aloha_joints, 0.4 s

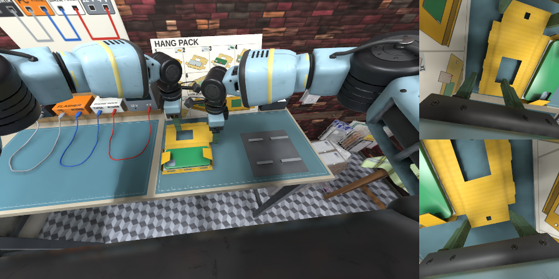R joints 128 16 -112 85 99 -70 -24, 554 -63 23, 6 0 -100, 100 -1 6, 85. L joints 129 12 -114 69 109 -74 -38, 596 71 45, 0 0 -100, -100 1 0, 54. Torso joints 399. Base. Head -6 52. Camera 191 -8 437, 61 -7 -79, -11 -99 0
[2.253, 0.201, -1.994, 1.207, 1.911, -1.296, -0.662, 0.49, 2.230, 0.279, -1.957, 1.480, 1.725, -1.230, -0.412, 0.77, 0.399, 0.000, 0.000, 0.000, -0.106, 0.906]

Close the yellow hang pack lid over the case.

[2.250, 0.195, -2.010, 1.200, 1.922, -1.285, -0.668, 0.49, 2.258, 0.282, -1.989, 1.522, 1.705, -1.187, -0.372, 0.74, 0.402, 0.000, 0.000, 0.000, -0.106, 0.906]
